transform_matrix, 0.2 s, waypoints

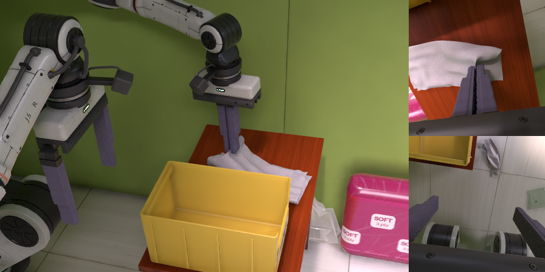R 371 32 553, 0 0 -100, 0 -100 0, 128. L 523 345 422, 6 0 -100, -98 17 -5, 2. Camera 752 -518 1107, -26 76 -59, 96 28 -6
right matrix: 1.000 0.000 0.001 0.371 0.000 -1.000 0.000 0.032 0.001 0.000 -1.000 0.553; gripper: 0.128
left matrix: -0.174 -0.983 0.055 0.523 -0.985 0.174 0.000 0.345 -0.010 -0.054 -0.998 0.422; gripper: 0.002

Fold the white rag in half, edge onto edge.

right matrix: 1.000 -0.001 0.001 0.371 -0.001 -1.000 0.000 0.032 0.001 0.000 -1.000 0.553
left matrix: -0.174 -0.984 0.043 0.517 -0.985 0.174 0.003 0.346 -0.011 -0.041 -0.999 0.412; gripper: 0.006
